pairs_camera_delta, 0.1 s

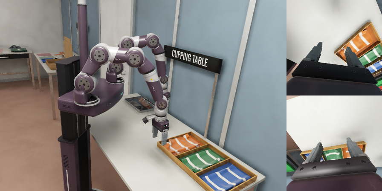R 90 244 1219, -2 93 36, -50 -32 80, 78. L 138 89 1602, -1 93 37, 91 16 -39, 75. Base. Camera 885, 6 -93 -36

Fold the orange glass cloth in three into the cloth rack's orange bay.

R: position x=-6 y=+2 z=-18 rotation rx=-0.2 ry=-0.4 rz=+1.1 | L: position x=-17 y=-7 z=+1 rotation rx=+0.0 ry=-3.2 rz=+0.8 grip=+4 | base forward=+0 left=+0 turn_left=+0.0
